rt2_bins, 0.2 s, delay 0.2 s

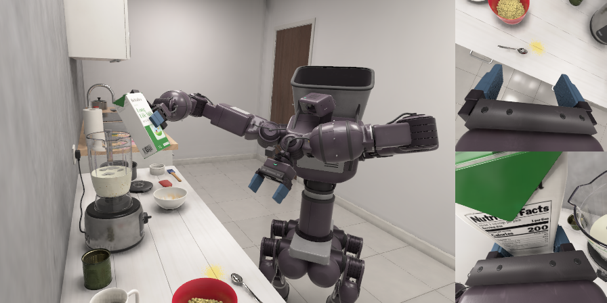R 749 -503 1224, 95 23 -22, 9 -85 -52, 59. L 677 -122 1043, 58 -33 -75, -50 -87 -1, 94. Camera 1530 79 1398, -90 -35 -26, -37 93 4

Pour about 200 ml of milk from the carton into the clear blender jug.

0 126 131 128 157 132 129 106 128 128 128 128 128 128 0
